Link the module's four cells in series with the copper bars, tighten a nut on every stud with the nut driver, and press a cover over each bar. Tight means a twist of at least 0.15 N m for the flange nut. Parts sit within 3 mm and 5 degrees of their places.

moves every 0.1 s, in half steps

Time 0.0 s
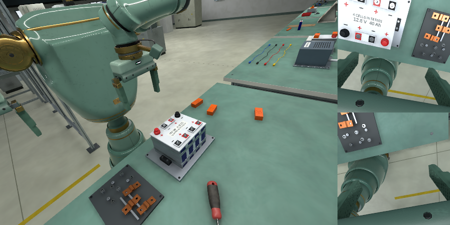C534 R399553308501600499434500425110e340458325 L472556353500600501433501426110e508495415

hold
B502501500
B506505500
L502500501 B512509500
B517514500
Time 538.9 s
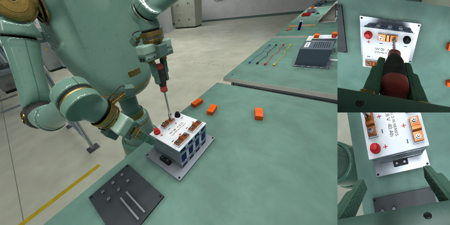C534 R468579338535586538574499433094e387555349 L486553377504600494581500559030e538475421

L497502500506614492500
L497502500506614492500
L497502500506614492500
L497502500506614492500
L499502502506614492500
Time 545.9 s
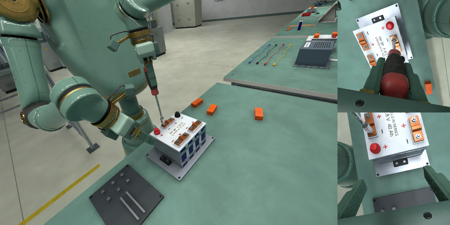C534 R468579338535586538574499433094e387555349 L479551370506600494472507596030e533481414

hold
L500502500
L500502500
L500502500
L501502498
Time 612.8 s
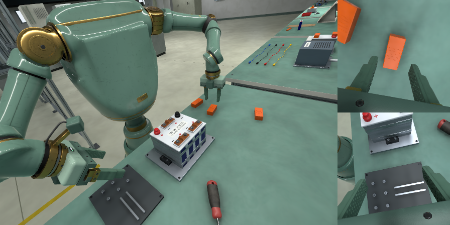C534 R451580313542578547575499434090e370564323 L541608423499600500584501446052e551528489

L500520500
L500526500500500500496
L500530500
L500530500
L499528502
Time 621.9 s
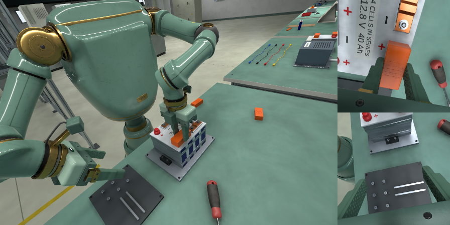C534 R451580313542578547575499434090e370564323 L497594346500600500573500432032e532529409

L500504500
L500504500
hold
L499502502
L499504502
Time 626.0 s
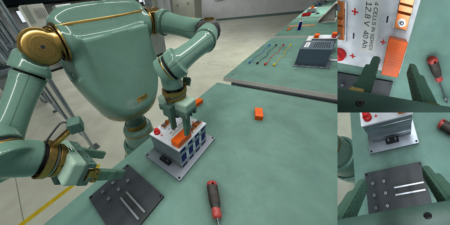C534 R451580313542578547575499434090e370564323 L497586346500600500574500432046e533525408

L515500510
L533500523500500500504
L555500534
L566500542
L572498544
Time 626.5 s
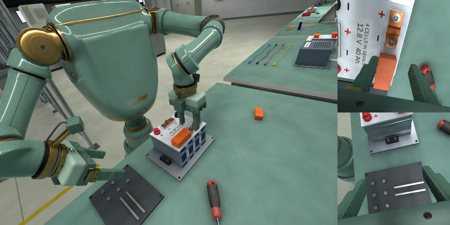C534 R451580313542578547575499434090e370564323 L507586352500600500574500432050e540524416

L575498543
L575498543e536498557
L575498543
L574500545
L573502546501500498504
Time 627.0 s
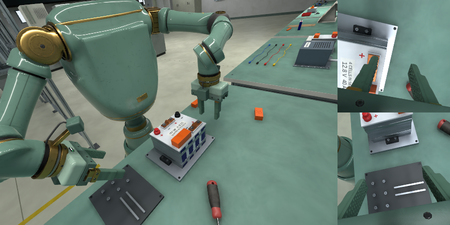C534 R451580313542578547575499434090e370564323 L526586364500600500574500432050e549523432

L574500545
L577500544
L575506543502498501500
L573512542502494501500
L572520541500490500500
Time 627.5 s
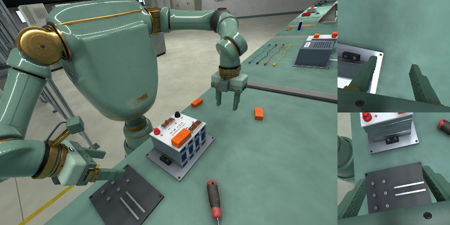C534 R451580313542578547575499434090e370564323 L545588375500600500575500433054e554521446

L570526540500488500503
L570532542500486500500
L569534544501484498496
L568534543501484498500
L567532540500486500500
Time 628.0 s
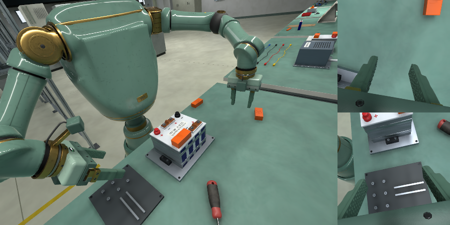C534 R451580313542578547575499434090e370564323 L564596386500600501583501444053e555524455

L567530540500486500500
L567530540498486499500
L566530539500486500500
L568530538500486500500
L568530536501486498500
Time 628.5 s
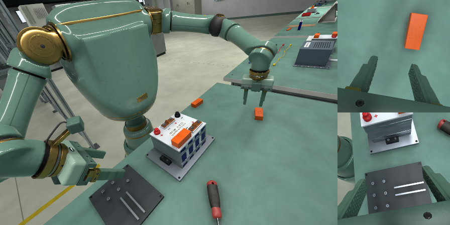C534 R451580313542578547575499434090e370564323 L581604396499600500589501454053e555528460

L565528536500486497500
L550522530498488499500
L534514521500492500500
L517506510
hold
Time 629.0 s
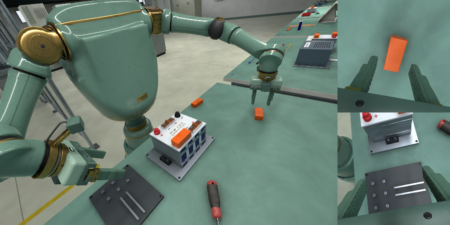C534 R451580313542578547575499434090e370564323 L593609403499600501593501462053e554530458

hold
hold
L500506500498500499503
L500516500498500499497
L498526499
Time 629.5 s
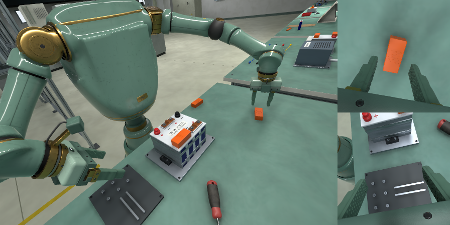C534 R451580313542578547575499434090e370564323 L593611403499600500593501462050e554531458

L498530499
L500532497501502498500
L500532497501502498497
L500532497500500500507
L501530498498500499500
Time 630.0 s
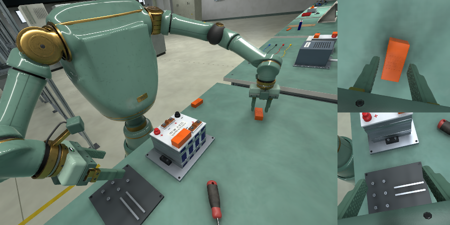C534 R451580313542578547575499434090e370564323 L593619402500600500592501462047e552536454

L500526500
L501516498
L500508500
hold
hold
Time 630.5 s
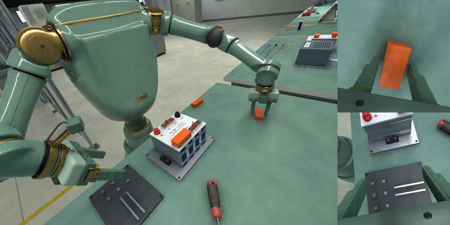C534 R451580313542578547575499434090e370564323 L593623402500600500592500461047e551538453

hold
L500498500500500500497
hold
hold
L499500502500500500497
hold
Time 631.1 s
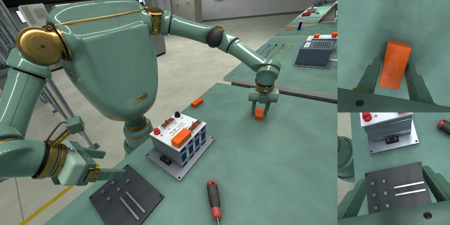C534 R451580313542578547575499434090e370564323 L593623402500600500592500461041e551538453

L499500502500500500497
L500498500
L500498500500500500497
hold
L500500500500500500497
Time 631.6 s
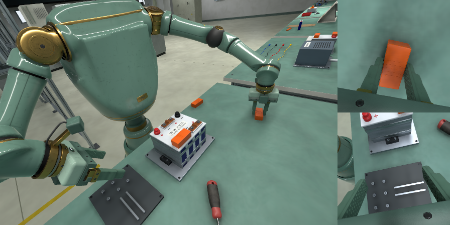C534 R451580313542578547575499434090e370564323 L593623402500600500592500461033e551538453

hold
L499500502500500500497
hold
hold
L500500500
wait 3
L500500500500500500490
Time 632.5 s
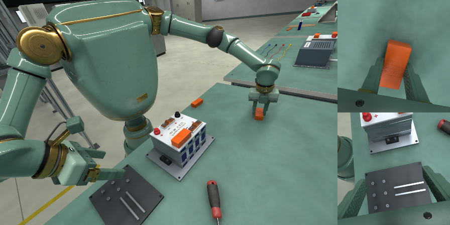C534 R451580313542578547575499434090e370564323 L593623402500600500592500461033e551538453

hold
hold
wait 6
L500484500
L497464500
L494446498
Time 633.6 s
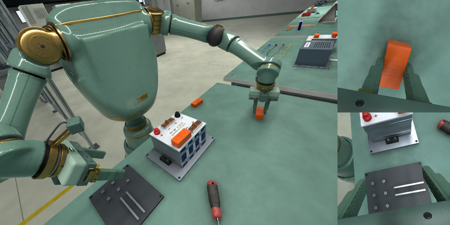C534 R451580313542578547575499434090e370564323 L593620402500600500592500461032e552536454

L486438495
L469440488500506500500
L451448480502510501500
L441456476502514501500e506484516
L438460476500514503500
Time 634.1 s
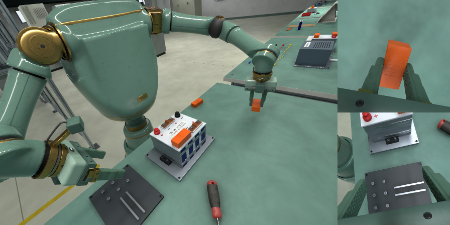C534 R451580313542578547575499434090e370564323 L584606398501600500590499456032e555529460

L436462479499514502500
L436462479500512500500
L433462477502514501500
L432462474500514503500
L432462474500514503500
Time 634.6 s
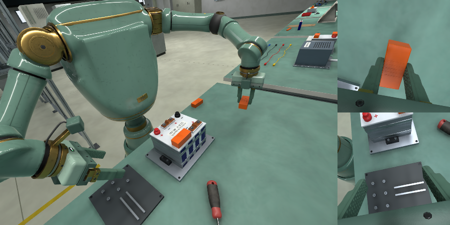C534 R451580313542578547575499434090e370564323 L567596392500600500583500445032e556525461

L431464476502514501500
L434462476500514500500
L434462476499512502500
L435466474500512503500
L436470472502512501500
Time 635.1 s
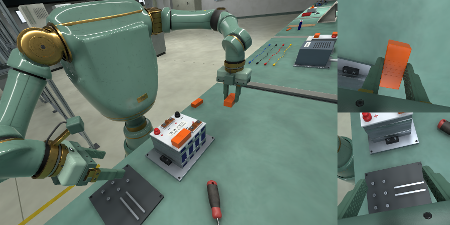C534 R451580313542578547575499434090e370564323 L550587385500600500576500435032e556521456

L436478469500508500500
L434486468500504500500
L434492466
L432494462
L430496460
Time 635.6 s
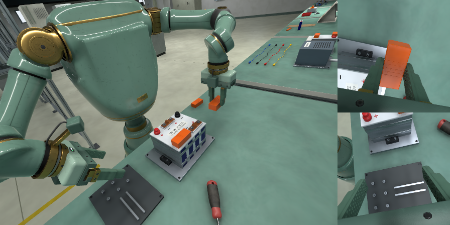C534 R451580313542578547575499434090e370564323 L533583376500600501574501432032e554520444

L430498460
L432500462
L433504463
L438512463
L448522466
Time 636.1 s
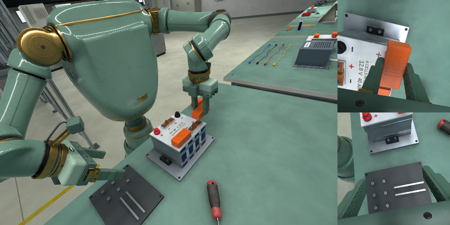C534 R451580313542578547575499434090e370564323 L516584366500600501574501432032e548522429

L465526473
L481522482
L491514491
hold
hold
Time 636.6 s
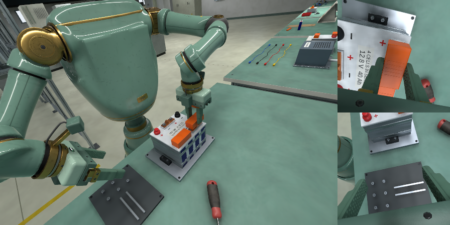C534 R451580313542578547575499434090e370564323 L511589361500600501574501433032e545525424

L500498500
hold
L500502500
L500506500
L499508502
L499510502
L499512502
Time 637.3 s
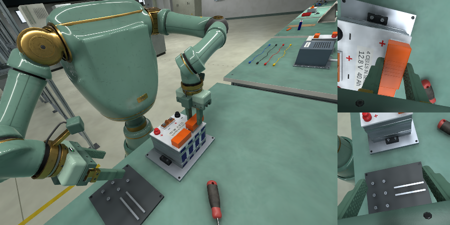C534 R451580313542578547575499434090e370564323 L511591361500600501574501432032e545526424

L500512500
L500508500
L499504502
hold
hold
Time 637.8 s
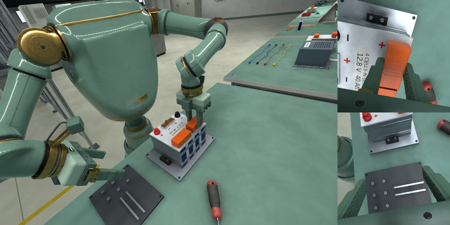C534 R451580313542578547575499434090e370564323 L511593361500600501574501432032e544528424

hold
L500500500
L502502501
L500504503
L500504503
hold
L500502500
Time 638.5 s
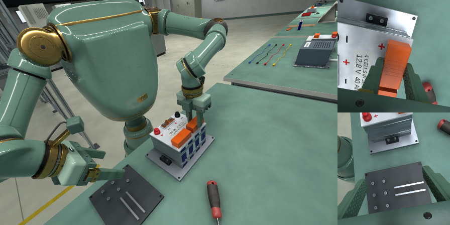C534 R451580313542578547575499434090e370564323 L511594361500600501574501432032e544528424

L500504500
L500504500
L500504500
hold
L500504500
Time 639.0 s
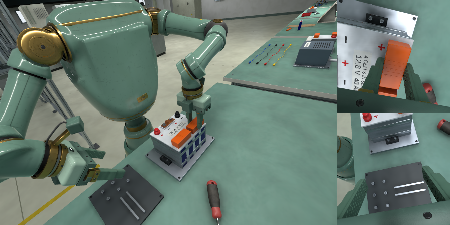C534 R451580313542578547575499434090e370564323 L511595361500600501574501433032e544529424

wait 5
L500504500
L500506500
L500508500
hold
L500510500
hold
hold
hold
L500502500
L502502501500500500514
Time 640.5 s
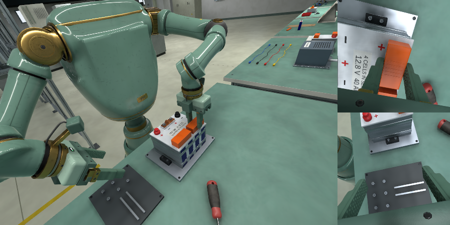C534 R451580313542578547575499434090e370564323 L511595361500600500574500433033e544529424

hold
hold
hold
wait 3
L498494499
L497486500
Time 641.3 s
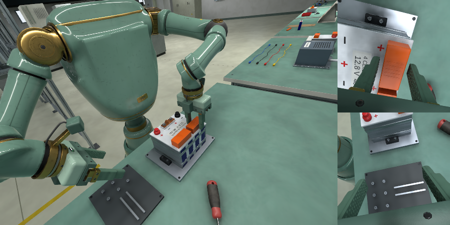C534 R451580313542578547575499434090e370564323 L511595361500600500574500433046e544529424

L499478502
L500474503
L500472500
L500472500
L500478500
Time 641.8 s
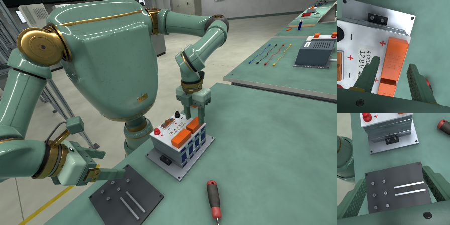C534 R451580313542578547575499434090e370564323 L511588361500600500574500433046e545525424

L500486500
L500492500
hold
hold
L499500502
L499500504
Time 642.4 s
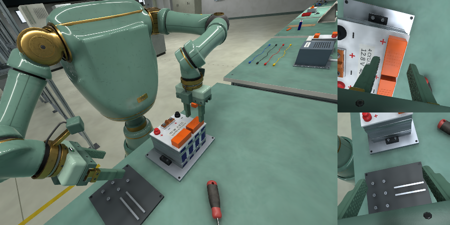C534 R451580313542578547575499434090e370564323 L511586361500600500574500433046e545523424

L502500518
L505498535500500500505
L506498558
L505500572
L508502579
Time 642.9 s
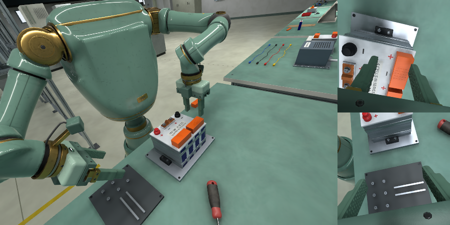C534 R451580313542578547575499434090e370564323 L512586372500600500574500433051e550523433

L510500580
L510500583
L508500582
L507502581
L508506579502500501500
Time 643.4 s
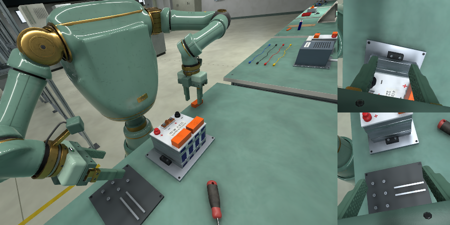C534 R451580313542578547575499434090e370564323 L514587393500600500574500432051e555522451

L509514577
L509520575502502501500
L511528574502504501500
L515532572
L515534572501504498500
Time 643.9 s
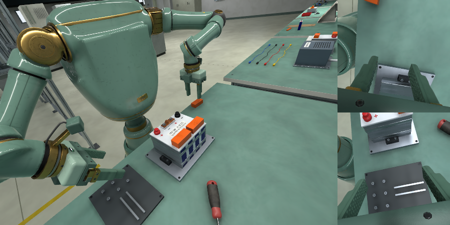C534 R451580313542578547575499434090e370564323 L517593412499600500573501431051e556524472

L515534569501504498500
L515534569500504500500
L513536568
L513534568500504500500
L515532569
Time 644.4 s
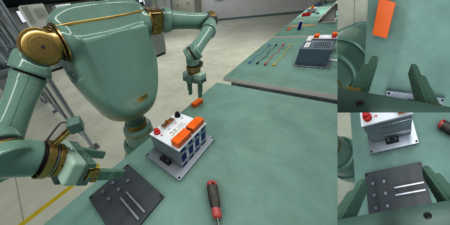C534 R451580313542578547575499434090e370564323 L520602430499600500570500429051e551524492

L515532569502504501500
L514532566
L512526552500502500500
L509518536
L506508516
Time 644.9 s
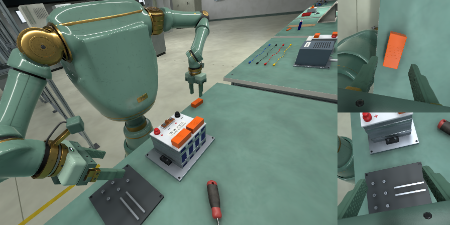C534 R451580313542578547575499434090e370564323 L524609445499600500568501427051e543522506

L501502506
hold
hold
L500506500
L501514498500502500503
L501524498
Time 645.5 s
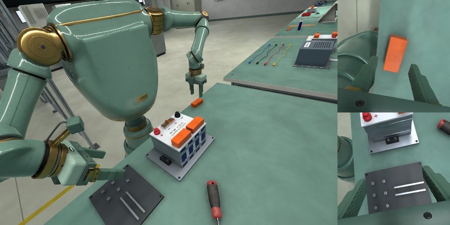C534 R451580313542578547575499434090e370564323 L524611445499600500568501427054e543523506

L498530499501500498494
L498534499501500498500
L500534497
L501532498500502500500
L501530498
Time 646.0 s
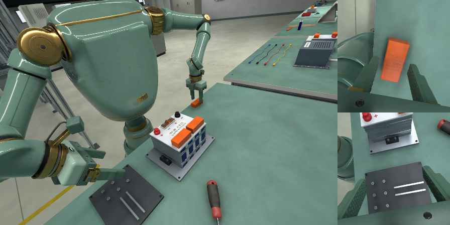C534 R451580313542578547575499434090e370564323 L524619445500600501568501426048e545527502

L500524500
L500516500498500499503
hold
L499502502500500500495
hold
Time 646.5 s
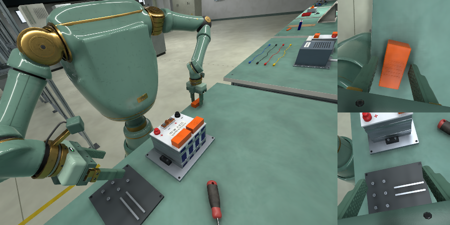C534 R451580313542578547575499434090e370564323 L524623445500600501567501426046e545529501

hold
hold
L500498500
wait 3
L500500500500500500497
hold
hold
L499500502500500500497
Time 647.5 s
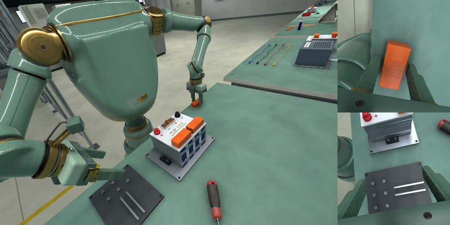C534 R451580313542578547575499434090e370564323 L524623445500600501567501426043e545529501

hold
L500498500500500500497
hold
L500500500500500500497
hold
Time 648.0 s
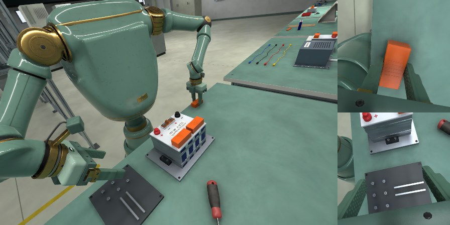C534 R451580313542578547575499434090e370564323 L524623445500600501567501426034e545529501

L500500500500500500497
hold
L500498500500500500497
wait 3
L500500500500500500490
L500500500500500500490
